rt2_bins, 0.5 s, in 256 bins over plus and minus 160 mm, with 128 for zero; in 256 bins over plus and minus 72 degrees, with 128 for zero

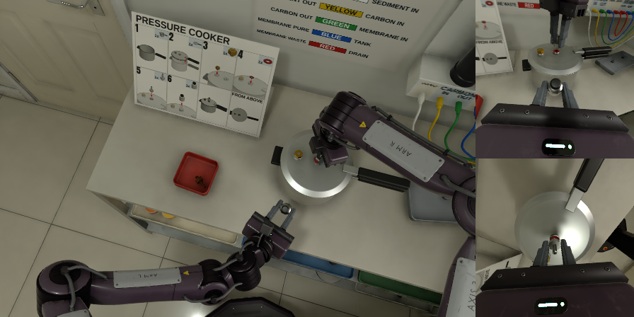R 589 -214 992, 0 0 -100, -99 -16 0, 23. L 458 -104 976, 70 -58 -43, -64 -77 1, 28. Camera 259 37 1912, 35 -3 -94, -8 -100 0

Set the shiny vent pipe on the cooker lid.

0 127 128 123 128 128 128 254 128 128 128 128 128 128 209
